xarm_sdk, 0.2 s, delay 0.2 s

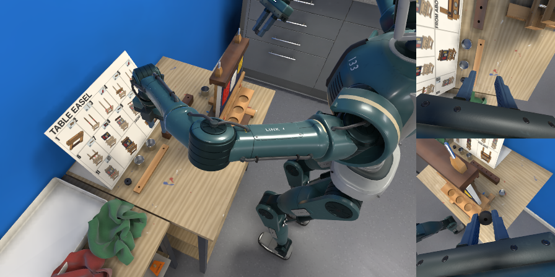R 471 -125 334, 26 53 -81, 91 -41 3, 24. L 535 359 215, 0 0 -100, -97 -23 0, 37. Base. Camera 89 699 921, 34 -46 -82, -80 -60 1
right.set_servo_cartesian([471.1, -124.6, 333.8, 178.0, -36.1, 67.0])
right.set_gripper_position(186)
left.set_servo_cartesian([535.2, 359.2, 214.8, 179.9, -0.2, -76.9])
left.set_gripper_position(290)
base.move(0.0, 0.0, 0.0)

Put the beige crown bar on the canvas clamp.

right.set_servo_cartesian([497.1, -143.2, 393.0, 179.7, -21.2, 69.5])
right.set_gripper_position(4)
left.set_servo_cartesian([552.6, 371.9, 132.8, 180.1, 0.0, -76.9])
left.set_gripper_position(283)
base.move(0.0, -0.2, 0.0)
